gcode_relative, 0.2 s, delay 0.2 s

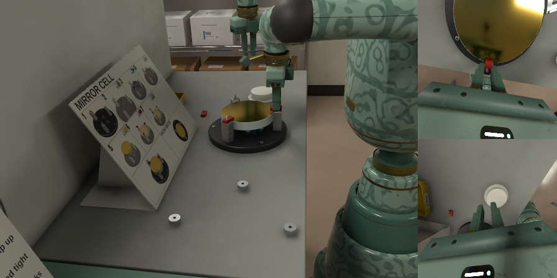R 381 -332 160, 0 0 -100, -97 -26 0, 16. L 347 -31 97, 0 -1 -100, -26 -97 1, 16. Base. Camera 553 1043 587, -1 -88 -48, -100 5 -8

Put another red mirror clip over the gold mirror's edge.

T2 G91 G1 X0.2 Y-0.7 Z-0.5 A0.0 B0.0 C0.0 S0.5
